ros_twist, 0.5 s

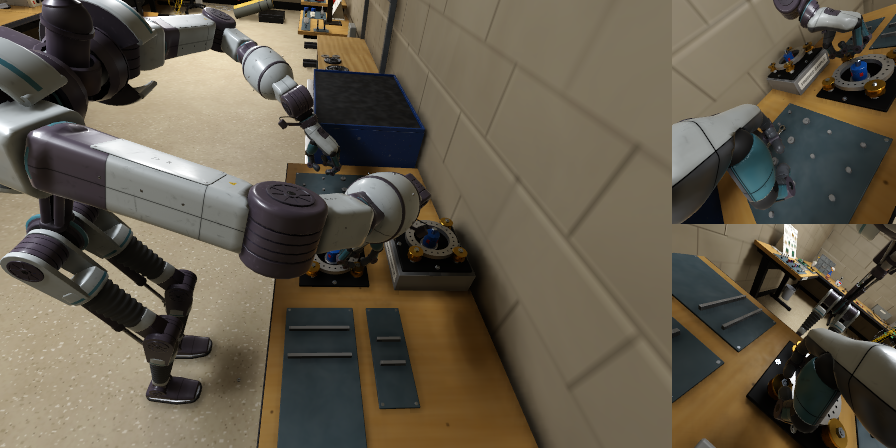R 697 -93 849, 0 0 -100, -98 -20 0, 5, tips 24 40 133, 27 77 136, 9 54 93. L 604 293 904, 0 0 -100, -91 42 0, 9, tips 24 -37 133, 27 -79 135, 8 -54 93. Base. Camera 548 -707 1554, 9 74 -66, 100 -5 8

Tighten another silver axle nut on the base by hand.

right_twist: {linear: {x: 0.000, y: 0.000, z: 0.000}, angular: {x: 0.00, y: 0.00, z: 0.00}}
right_gripper: {position: 0.000}
right_thumb: {thumb_x: 0.000, thumb_y: 0.011, thumb_z: 0.000}
right_index: {index_x: 0.001, index_y: -0.013, index_z: 0.000}
right_middle: {middle_x: 0.000, middle_y: 0.000, middle_z: 0.000}
left_twist: {linear: {x: 0.000, y: 0.000, z: 0.000}, angular: {x: 0.00, y: 0.00, z: 0.00}}
left_gripper: {position: 0.009}
left_thumb: {thumb_x: 0.000, thumb_y: 0.000, thumb_z: 0.000}
left_index: {index_x: 0.000, index_y: 0.000, index_z: 0.000}
left_middle: {middle_x: 0.000, middle_y: 0.000, middle_z: 0.000}
cmd_vel: {linear: {x: 0.000, y: 0.000}, angular: {z: 0.000}}
